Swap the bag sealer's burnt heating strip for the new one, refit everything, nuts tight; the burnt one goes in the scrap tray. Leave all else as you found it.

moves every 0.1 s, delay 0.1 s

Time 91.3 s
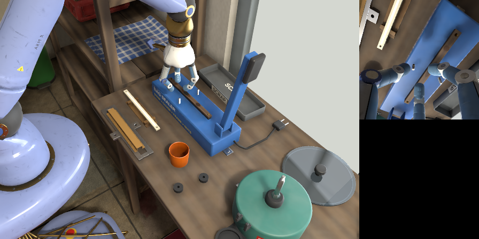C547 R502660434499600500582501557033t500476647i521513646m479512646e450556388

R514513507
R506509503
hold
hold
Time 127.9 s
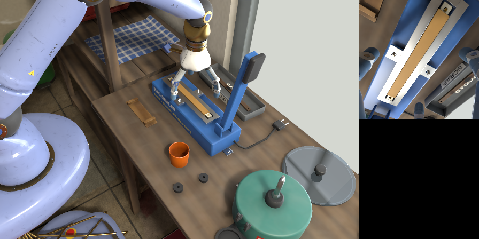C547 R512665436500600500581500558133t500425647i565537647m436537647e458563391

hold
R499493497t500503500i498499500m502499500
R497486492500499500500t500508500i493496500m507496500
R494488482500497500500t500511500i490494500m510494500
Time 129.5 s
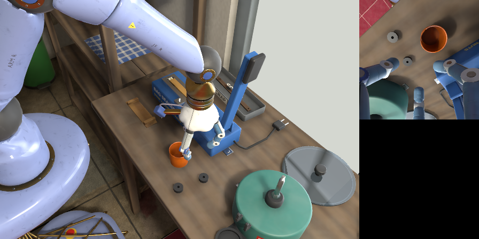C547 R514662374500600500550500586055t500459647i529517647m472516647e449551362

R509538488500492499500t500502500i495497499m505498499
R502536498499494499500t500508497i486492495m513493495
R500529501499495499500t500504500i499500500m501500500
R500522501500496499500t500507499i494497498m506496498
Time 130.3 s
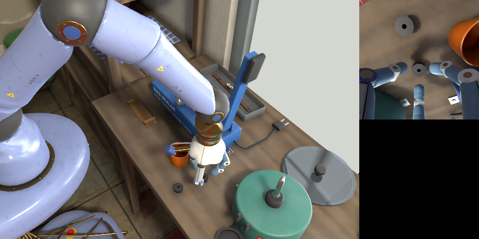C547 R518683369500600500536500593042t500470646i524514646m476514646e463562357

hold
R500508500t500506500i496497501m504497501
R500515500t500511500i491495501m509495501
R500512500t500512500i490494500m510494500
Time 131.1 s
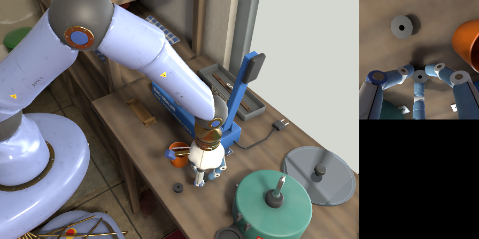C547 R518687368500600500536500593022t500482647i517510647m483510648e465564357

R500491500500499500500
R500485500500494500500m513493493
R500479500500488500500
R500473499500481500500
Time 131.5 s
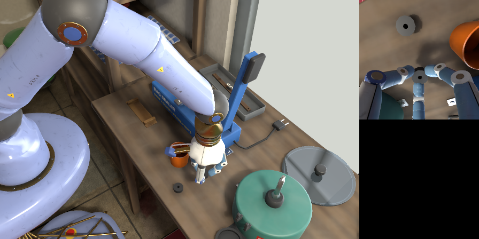C547 R518682369500600500530500595020t500483646i516509646m484509646e463562357

R500468500500474500500
R498460504500466500500
R493455511501459500500
R482468527501454500500
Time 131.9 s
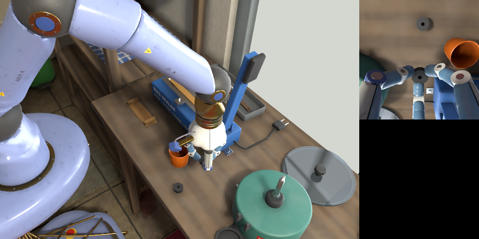C547 R517666370500600500486500599020t500483646i516509646m484509646e455556354

R472486544500450500500
R467496553500449500500
R469498554500450500500e496497507
R484499556501449500500
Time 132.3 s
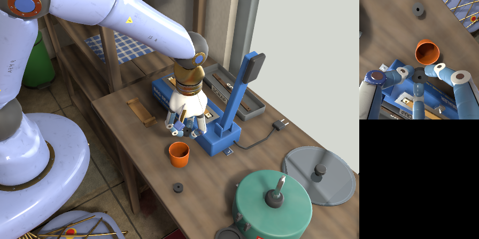C547 R505660389500600500422501563020t500483646i516509646m484509646e447550356

R502500558501449500500
R515500559501450500500
R520500558501451500500
R520500553501455499500
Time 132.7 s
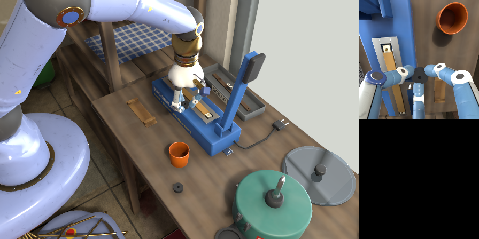C547 R506660414500600499401500490020t500483646i516509646m484509646e457556361

R519500547502459499500
R515500537502468499500
R512500529501476499500
R509500522501481499500
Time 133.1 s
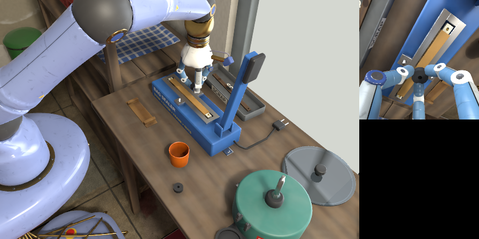C547 R513660433500600500421500438020t500483646i516509646m484509646e469569369

R507500516501486499500
R504500508500493499500m513495494
R501500502500498499500
hold
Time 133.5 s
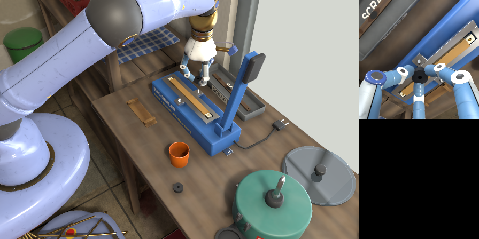C547 R516660439500600500434500425020t500483646i516509646m484509646e472574374

hold
R501507501
R501513501
R501514501
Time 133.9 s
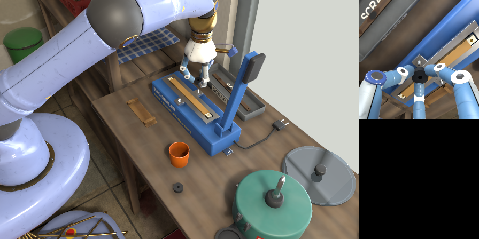C547 R516662439500600500433500425020t500483646i516509646m484509646e473574374

R500512500
R500509500
R500506500
R500505500
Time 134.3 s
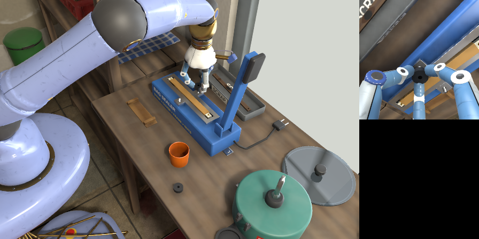C547 R516667439500600500433500425020t500483646i516509646m484509646e474577375

R500505500
R500504500
R500503500
R500502500
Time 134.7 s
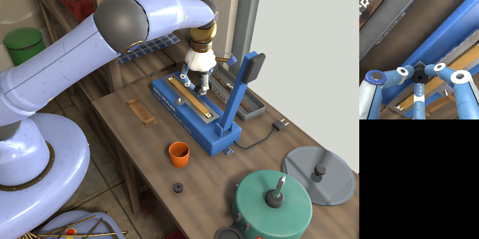C547 R516669439500600500433500425020t500483646i516509646m484509646e475577375

hold
hold
R500500499500525501500
R500500499500550501500
R500500499500558501500
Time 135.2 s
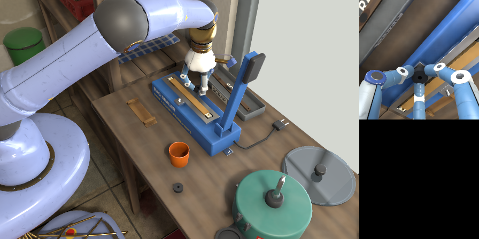C547 R516670439500600500423500436020t500483646i516508646m484510646e474577376

R500500499499559501500i487494494m512492494
R499501499499559501500
R499500499499559501500
R499500499499559501500
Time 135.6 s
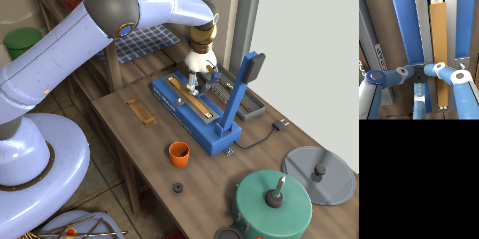C547 R516669439500600500402500520020t500483646i517508646m484510646e470573381

R499501500499559501500
R499501500499558501500e493496510
R499500500499558501500i487495494m512491493
R498501500500559501500
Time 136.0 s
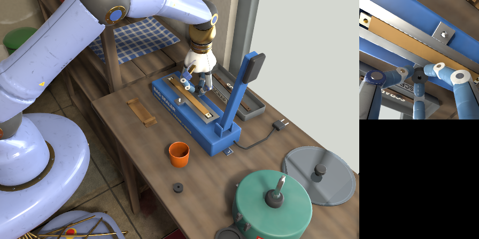C547 R516669439500600500455500589020t500483646i516508646m484510646e466570386

R498501500500559501500
R499500500499559501500
R499501501499558501500
R499501501499558501500
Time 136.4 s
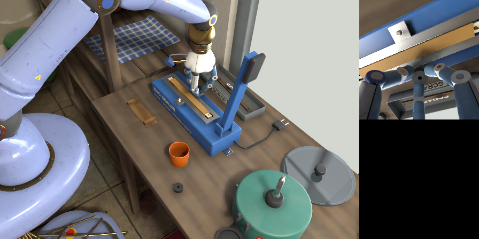C547 R516669439500600500542500591020t500483646i516509646m484509646e462568392

R499500501499559501500
R499501501499559501500
R499501501499558500500
R499500501499559500500
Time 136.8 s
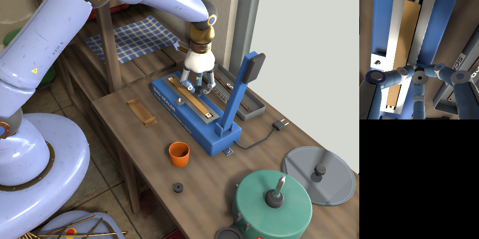C547 R516669440500600500597500525020t500483646i516509646m484509646e458567398

R500501501500559500500
R500501500500558500500
R500500500499559501500
R500501500499559501500
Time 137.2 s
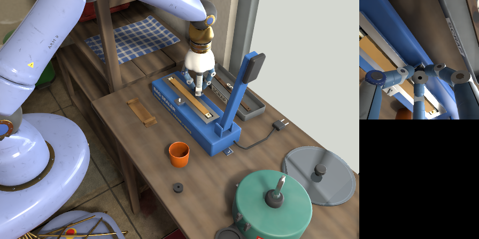C547 R516669440501600501580500440020t500483646i516509646m484509646e454567404

R500501500499559500500i486495494
R500500500499559500500e494503510
R500500500499558501500
R500500499499558501500
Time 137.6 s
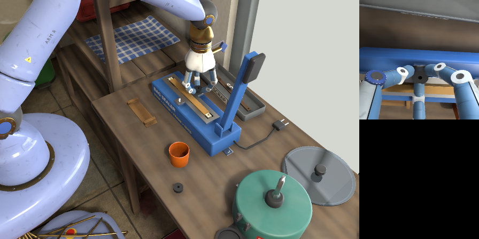C547 R516669440500600500502500400020t500483646i516509646m484509646e451569409

R500501499499559500500
R500501499499559500500
R500500499499555500500
R500500499499534500500e493506511
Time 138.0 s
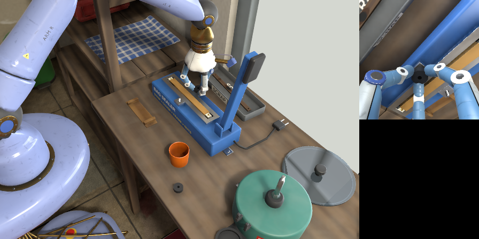C547 R516669440500600500423500436020t500482646i516509646m484509646e448571414

R500500500500512500500
hold
hold
R500499500t500507497i490496495m510495495
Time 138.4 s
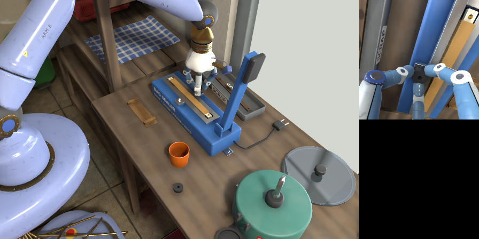C547 R516669440500600500407500462020t500482646i516509646m483508646e446573417

Rt500502499i497499499m503498499e497502504
R500498499t500499500i501500500m499500500
R499498500500496500500t500499500i501501500m499500500e498501503
R499498499500475500500t500498500i501501500m499501500e501498498
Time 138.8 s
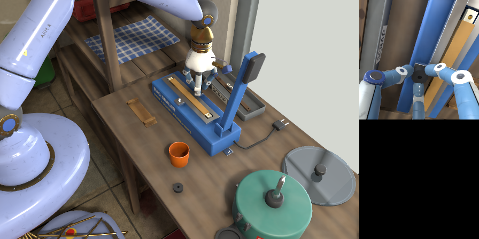C547 R516668440500600500408500461023t500481646i517510646m482509646e445573418

R499498500500453500500t500498500i502501500m499501500
R500498500501443500500t500497500i503501500m497502500
R500499500501441500500m498501500
R499499499501441500500t500498500i502501500m498501500
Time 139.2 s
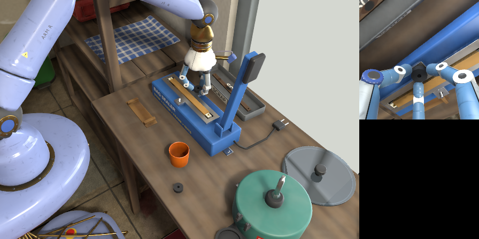C547 R516668440500600500455500411028t500478646i519511646m480510646e447571415

R499499499501441499500t500498500m499501500
R500499500501441499500i501501500m499502500
R500499500501441500500i501501500
R500500500501442500500t500499500
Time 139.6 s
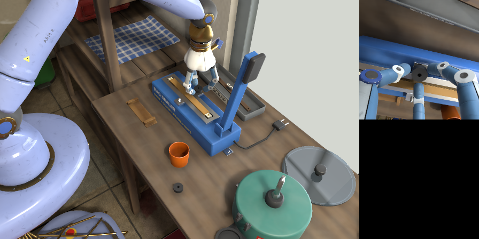C547 R516667440500600500542500409032t500476646i521512646m479512646e450568409

R500500500501442500500
R500500500500441500500
R500499500501441500500
R500499500501441500500
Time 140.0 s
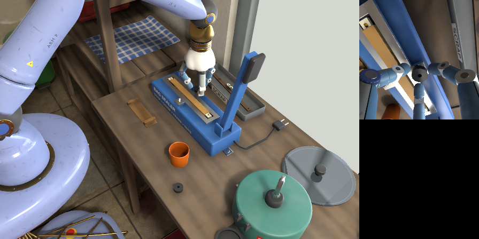C547 R516668440500600500597500476034t500475646i521512646m478512646e454567404

R500500499501442500500
R500500500501442500500
R500500500501441499500
R500500500501441499500
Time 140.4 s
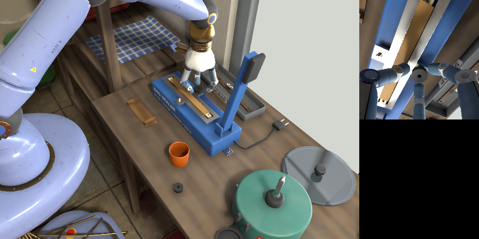C547 R516668440500600500579500561034t500475646i521512646m478512646e458567398

R500500500501442500500
R500500500500442500500
R500500500500441499500
R500500500501441499500
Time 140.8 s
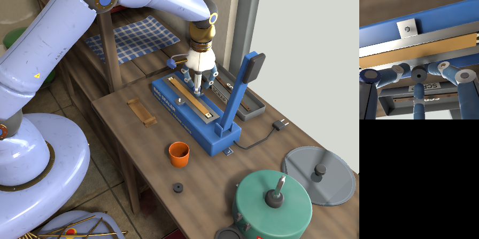C547 R516668440500600500502500600034t500475646i521512646m478512646e461568393

R500500500501441500500
R500500500501441500500
R500499500501442499500
R500499499501442499500
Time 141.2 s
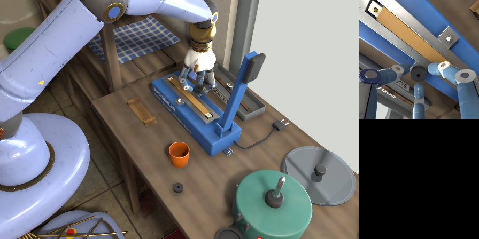C547 R516668440500600500423500564034t500475646i521512646m478512646e465569387

R500500500501441499500
R500500500501441499500
R499500500501441499500e511509485
R500500500501441499500
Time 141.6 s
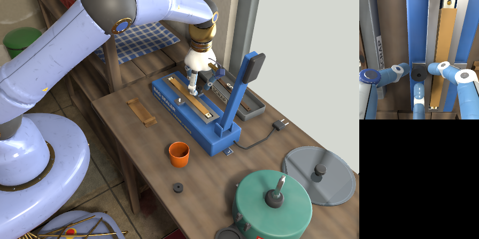C547 R516668439500600500402500480034t500475646i521512646m478513646e469572382

R501500500501446499500
R500499500500467499500
R499500499500488500500
hold
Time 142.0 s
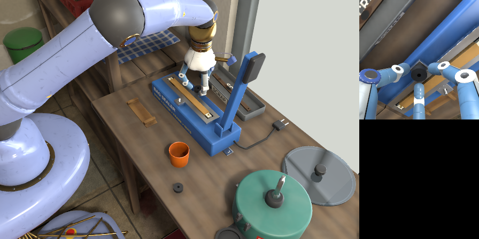C547 R516668439500600500433500425034t500475646i521512646m478512646e473575377

R500500500
Rt500502500i498499500m502499500
R500502500t500508500i493496500m507496500
R500503500t500505500i497498500m503498500
R500502500t500504499i494497498m506497498
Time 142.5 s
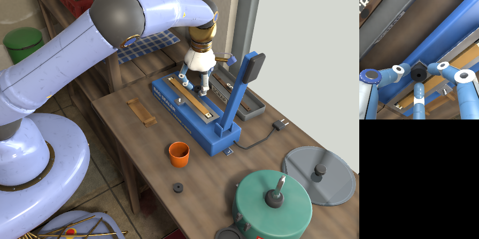C547 R516669439500600500434500425030t500477646i520511647m480512647e473576377

R500501500500505500500t500507497i490494495m510494495
R499500500500525500500t500506497i492495496m508495496
R499500500500547501500t500506497i491495496m508495496
R500500500499557501500t500508496i490495495m509494495
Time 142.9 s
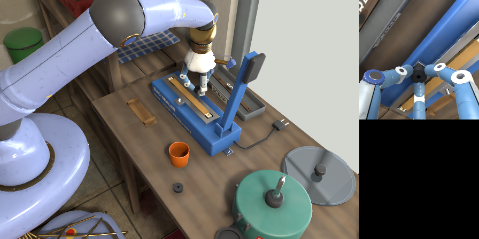C547 R516669439500600500422500437021t500481646i516509646m484510646e473575378

R500500500499559501500t500509496i488494494m510493495
R500500500499559501500t500510495i487493493m511492493
R500499500499559501500i486493492m512491493
R500500500499558501500i486493493
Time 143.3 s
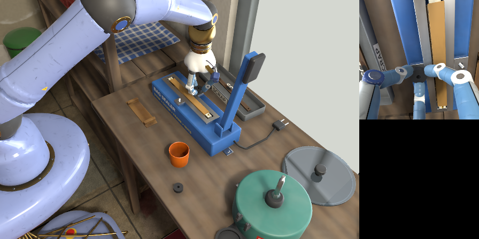C547 R516669439500600500402500520021t500481645i516509645m485510645e469572383

R500500500499559501500t500510496
R500499500499559501500
R500499499499559501500
R500500499499559501500
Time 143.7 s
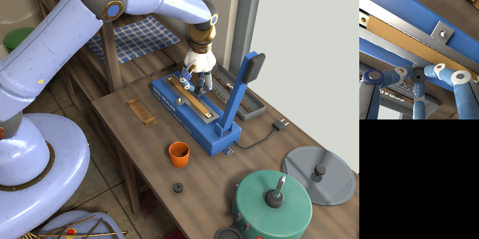C547 R516669440500600500454500589020t500481645i515509645m485509645e464569389

R499500499499559501500
R499500499499559501500i487492493m511490493
R499500499499558501500
R499500500499558500500
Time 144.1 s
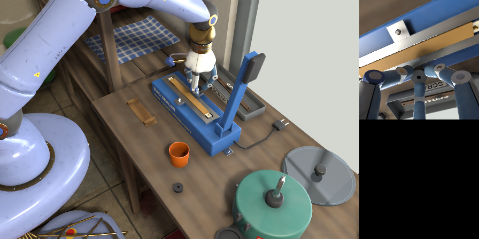C547 R516669440500600500542500591020t500482645i515510645m485510645e460568394

R499500500499559500500
R499500499499559501500e494500510
R499500499499559501500
R499500499499558501500
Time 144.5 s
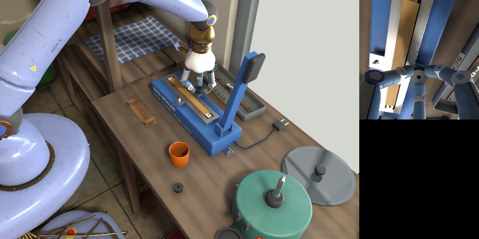C547 R516669440500600500597500524020t500482645i516509646m485510645e457567400

R499500500499559500500
R499500500499559500500
R499500500499558500500
R499500500500559500500
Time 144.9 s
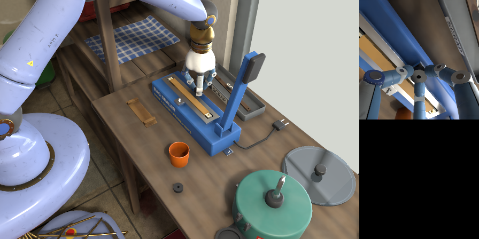C547 R516669440500600500579500439020t500481645i516509646m485509645e453568405

R499500500500559500500i487492493m510489494
R499500500499559501500
R499499500499558501500
R499499500499558500500
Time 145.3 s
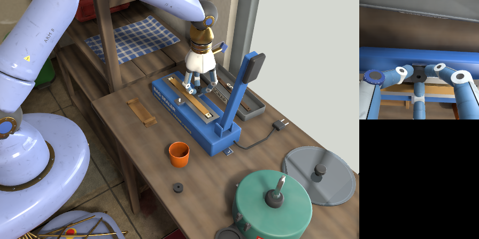C547 R516669440500600500502500400020t500481646i516509645m485509645e450570411

R499500501499559500500
R500500501499559500500
R500499500499554500500
R500499500499534500500
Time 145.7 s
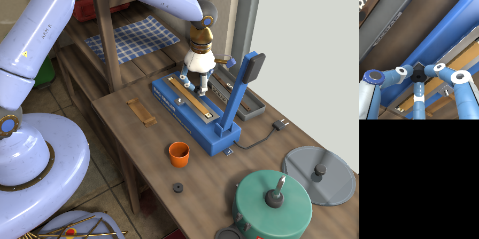C547 R516669440500600500423500436020t500481646i516509645m485509645e446572417

R500500500500512500500
hold
Rt500509496i490493495m508491495
Rt500505498i494496497m504494497
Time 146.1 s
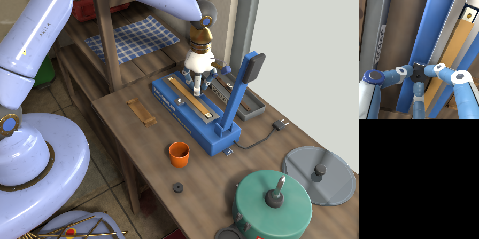C547 R515669440500600500407501462021t500481646i516509645m484509645e445573419

R500498500t500502499i498498499m502498499
R501497500t500499500i500501500m500501500
Rt500499500i501501500m499501500
R500498500500496500500t500498500i501501500m499500500
R500499500500475500500t500498500i502500500m498500500
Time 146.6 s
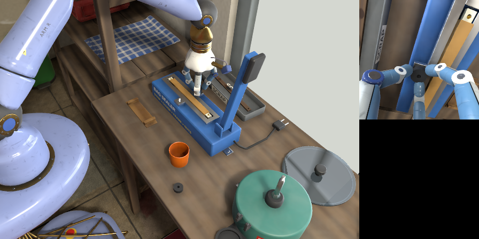C547 R516668440500600500408500462024t500480646i517510646m483510646e445573419

R500499500500453500500t500498500
R500499500501443500500
R499499500501441500500t500498500i502501500m498502500
R500499500501441500500i502502500m498502500
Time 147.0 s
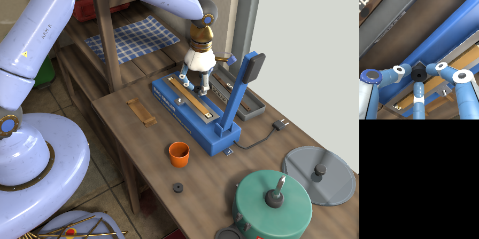C547 R516668440500600500445500417028t500477646i519510646m481510646e447571415

R500499500501441500500i502502500m498502500
R500500500501441499500
R500500500501441499500
R500499500501442500500t500499500
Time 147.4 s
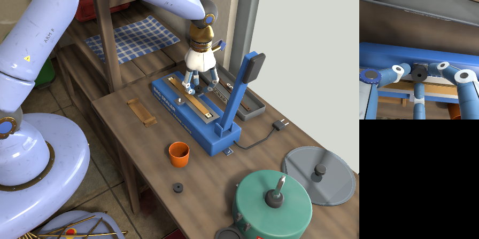C547 R516668440500600500531500405032t500476646i521512646m479512646e450569409

R500500499500442500500m499500500
R500500499501441500500
R500500500501441500500
R500500500501442500500
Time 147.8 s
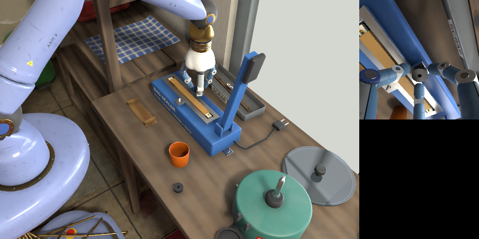C547 R516668440500600500594500466033t500475646i521512646m479512646e454567403

R500499500501442500500
R500499500501442499500
R500500500501441499500
R500500500501441500500
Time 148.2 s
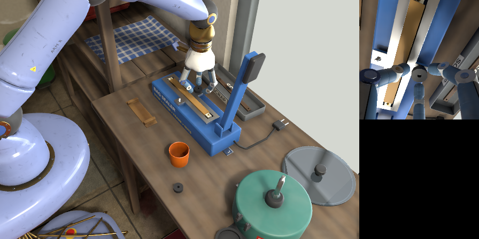C547 R516668440500600500586500551034t500475646i521512646m478512646e458567398

R500500500500441500500
R500500500500441499500
R500500500501442499500
R500500499501442500500
